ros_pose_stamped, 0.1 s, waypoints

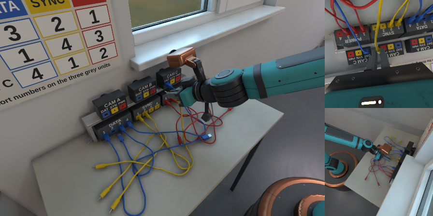R 588 445 128, 78 39 -50, -45 89 0, 10. Camera 131 655 506, 70 -26 -66, -37 -93 -3
pose: {position: {x: 0.5884, y: 0.4450, z: 0.1279}, orientation: {x: -0.201, y: 0.842, z: 0.114, w: 0.488}}
gripper: {position: 0.0104}

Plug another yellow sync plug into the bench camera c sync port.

pose: {position: {x: 0.5989, y: 0.4272, z: 0.1460}, orientation: {x: -0.243, y: 0.808, z: 0.154, w: 0.515}}
gripper: {position: 0.0000}
